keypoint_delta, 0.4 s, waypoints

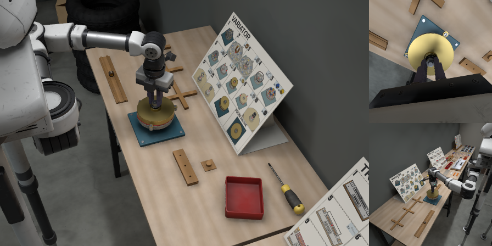R -70 1024 1092, 0 100 1, 91 0 -41, 18. Base. Camera 1982, 2 72 70, 100 -3 0

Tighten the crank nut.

R500501501527500501473500495 B500500500
